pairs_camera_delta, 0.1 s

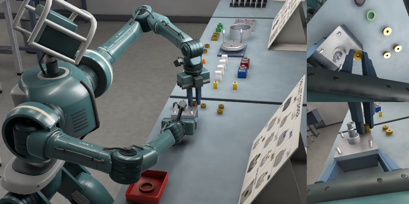R 109 66 1849, 24 -18 95, 97 4 -23, 84. L 150 0 1872, 7 89 46, 92 -24 32, 20. Base. Camera 943, -7 -89 -46

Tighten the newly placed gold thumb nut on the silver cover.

R: position x=+0 y=+0 z=-1 rotation rx=+0.1 ry=+0.5 rz=+0.0 grip=-10 | L: position x=+1 y=-1 z=+1 rotation rx=+2.4 ry=+25.1 rz=+13.3 grip=-20
